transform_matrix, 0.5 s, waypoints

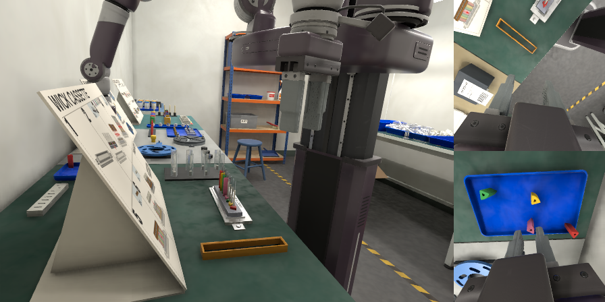R 441 -405 73, -1 0 -100, 97 -24 -1, 24. L 267 191 232, 0 0 -100, -100 -8 0, 50. Base. Camera 607 459 284, -58 -78 -24, -81 58 6
right matrix: 0.238 0.971 -0.005 0.441 0.971 -0.238 -0.001 -0.405 -0.002 -0.005 -1.000 0.073; gripper: 0.024
left matrix: 0.082 -0.997 0.001 0.267 -0.997 -0.082 0.002 0.191 -0.002 -0.001 -1.000 0.232; gripper: 0.050
base: 0.000 0.000 0.000

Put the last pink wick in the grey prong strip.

right matrix: 0.233 0.972 -0.003 0.445 0.972 -0.233 0.003 -0.400 0.002 -0.003 -1.000 0.053; gripper: 0.023
left matrix: 0.082 -0.997 0.002 0.267 -0.997 -0.082 0.002 0.191 -0.002 -0.002 -1.000 0.232
